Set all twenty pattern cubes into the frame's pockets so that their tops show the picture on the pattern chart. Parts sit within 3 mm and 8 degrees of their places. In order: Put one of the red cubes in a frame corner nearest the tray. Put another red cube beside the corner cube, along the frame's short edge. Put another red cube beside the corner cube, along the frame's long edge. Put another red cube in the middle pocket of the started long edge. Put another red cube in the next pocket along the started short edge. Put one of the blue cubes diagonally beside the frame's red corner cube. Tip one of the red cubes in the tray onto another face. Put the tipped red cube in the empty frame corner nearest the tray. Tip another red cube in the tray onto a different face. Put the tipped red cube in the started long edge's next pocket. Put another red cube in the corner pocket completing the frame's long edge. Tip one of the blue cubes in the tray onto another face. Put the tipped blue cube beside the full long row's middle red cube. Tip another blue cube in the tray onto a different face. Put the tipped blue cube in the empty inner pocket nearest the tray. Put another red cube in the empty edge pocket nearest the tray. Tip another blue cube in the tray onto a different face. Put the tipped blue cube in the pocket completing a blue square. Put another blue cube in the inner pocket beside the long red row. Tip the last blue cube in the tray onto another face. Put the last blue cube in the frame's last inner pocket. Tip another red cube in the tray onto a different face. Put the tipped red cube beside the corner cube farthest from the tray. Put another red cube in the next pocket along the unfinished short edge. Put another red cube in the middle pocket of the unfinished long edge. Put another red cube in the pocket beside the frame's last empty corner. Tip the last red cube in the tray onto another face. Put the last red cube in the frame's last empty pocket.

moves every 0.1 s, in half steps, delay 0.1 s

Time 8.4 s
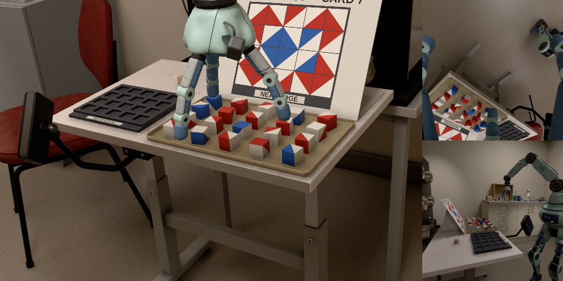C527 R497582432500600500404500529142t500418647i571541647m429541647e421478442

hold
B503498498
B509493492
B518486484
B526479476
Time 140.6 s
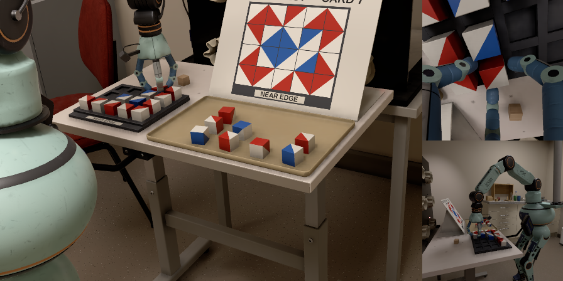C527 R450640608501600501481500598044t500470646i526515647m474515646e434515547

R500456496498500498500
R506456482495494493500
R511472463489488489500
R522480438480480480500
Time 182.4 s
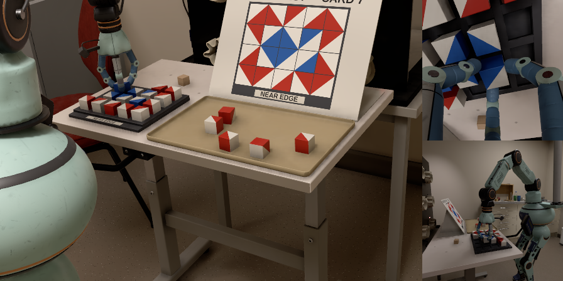C527 R424636610501600501481500598034t500475647i521512647m478513647e420510549

R500514500
R500512500
R500510500
hold
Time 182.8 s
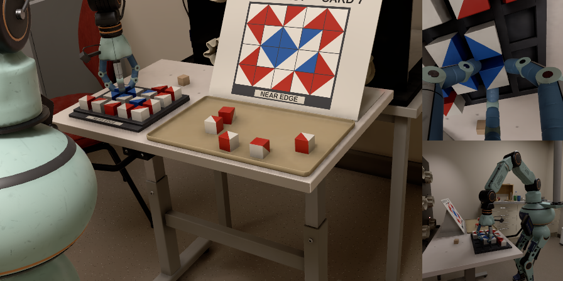C527 R424639610501600501481500598034t500475647i521512647m478513647e420513550

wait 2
R500500502t500502499i497498499m503498499
R500500504t500501500i499500500m501500500
Rt500498500i502501500m498501500
Rt500496500i504502500m496502500
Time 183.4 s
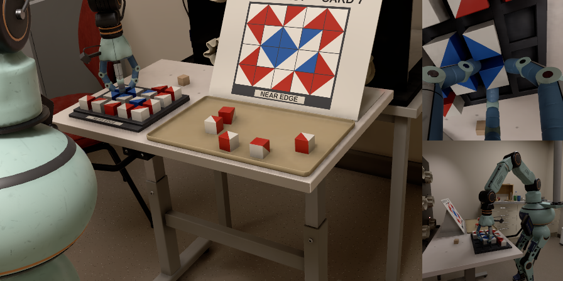C527 R424639611501600501481499598035t500474647i522513647m477513647e420513550

Rt500495500i504502500m496502500
Rt500497500i503502500m498501500
R500496500i503502500
R500478500
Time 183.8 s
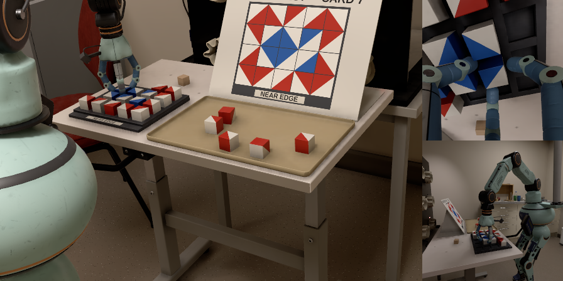C527 R424639611501600501481499598044t500470647i525515647m474515647e420513550

R502460498500502502500
R513462489498512504500i500500499
R530476481493526505500
R553484469487544511500
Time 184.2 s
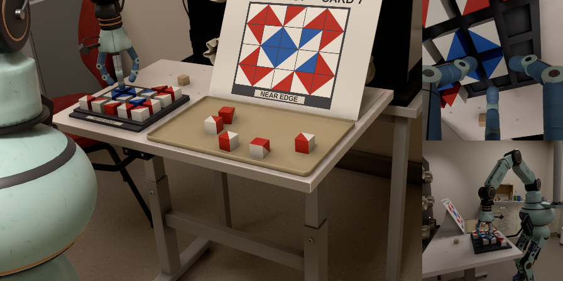C527 R425633610500600500485500599045t500470647i527516647m474515647e421509548

R570486458485558515500
R585486447480570518500
R596490440478578522500
R600494439476582526500
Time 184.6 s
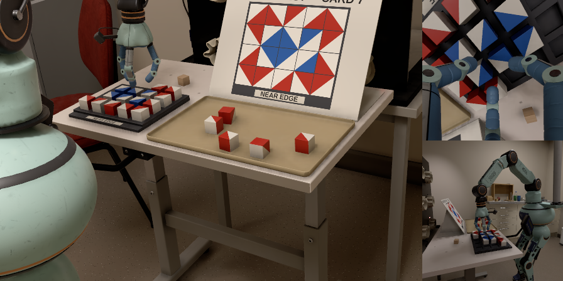C527 R439629601488599492525511596045t500470647i527516646m474515647e432507545

R600496439477582528500
R600498437477582530500
R598500436479580532500
R598504436481578534500
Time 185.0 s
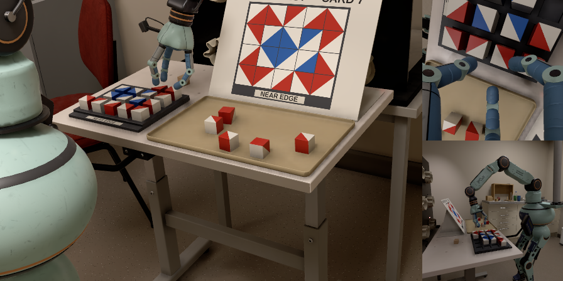C527 R460628587462592490571536561045t500470647i527516646m474515647e452512538

R598506432481578536500
R600510433483576539500
R596512436487570537500
R583514443491560535500
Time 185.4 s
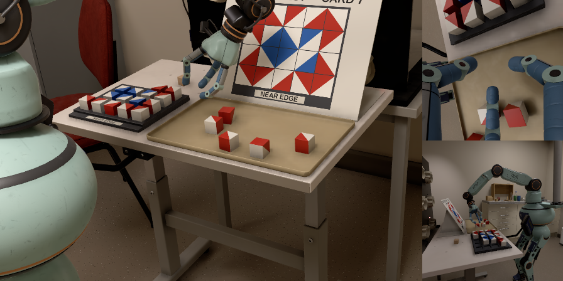C527 R481629574438578508578562507045t500470647i527516646m474515647e472521526

R569516450493550532500
R549518464496536522500
R530516479499520512500
R513510491499510506500
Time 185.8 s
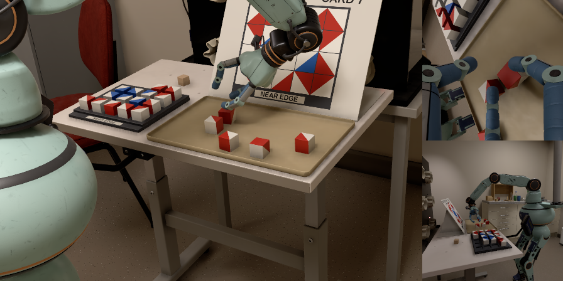C527 R496632564429564530559577477045t500470647i527516646m474515647e485533514

hold
R500500500
hold
R498504500
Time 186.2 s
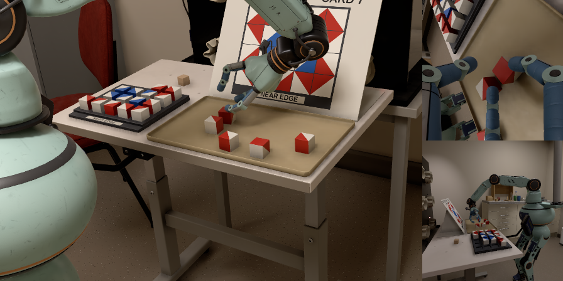C527 R498633563428562533556579474045t500470647i527516646m474515647e486535512

R494520501
R492534503
R492536503
R494532503
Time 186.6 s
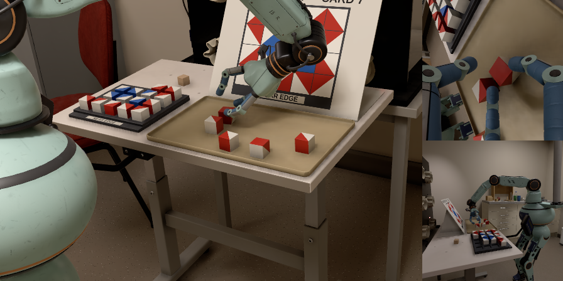C527 R497636563428562533556579474045t500470647i527516646m474515647e486537512

R496518502
hold
hold
hold
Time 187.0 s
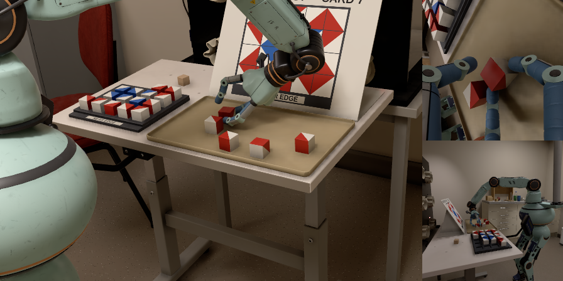C527 R496641564428562533556579474045t500470647i527516646m474515647e486541513

Rt500506500i496498500m505497500
hold
Rt500506500i496498500m505497500
Rt500506500i496497500m505497500
